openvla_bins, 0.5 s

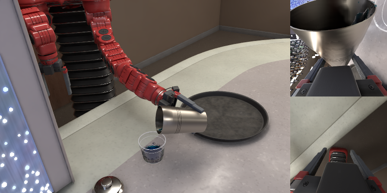R -354 -17 1022, 7 86 51, -100 8 2, 80. L 167 79 821, 71 48 -52, -16 82 55, 77. Camera 626, -7 -86 -51

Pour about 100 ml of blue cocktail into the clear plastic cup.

128 128 128 128 128 128 255 127 133 130 130 136 115 214
